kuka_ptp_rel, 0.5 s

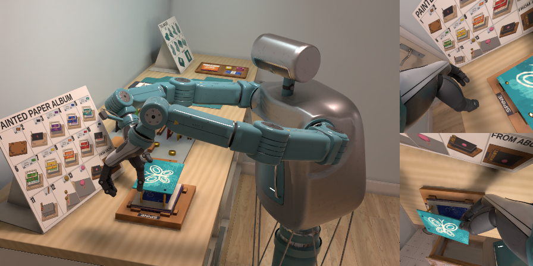R joints 109 5 -90 41 138 -85 106, 600 69 102, -38 92 -13, -4 -16 -99, 0, tips 15 41 124, 21 52 125, 4 53 125. L joints 122 30 -94 51 97 -76 4, 703 261 121, -19 6 -98, -93 30 20, 50, tips 15 -14 124, 21 -79 125, 4 -79 125. Torso joints 157. Base. Camera 933 1384 717, -32 -88 -35, -95 31 9

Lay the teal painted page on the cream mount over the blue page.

R: PTP_REL {A1 -0.61, A2 0.76, A3 -0.06, A4 1.44, A5 -0.41, A6 1.20, A7 0.44}
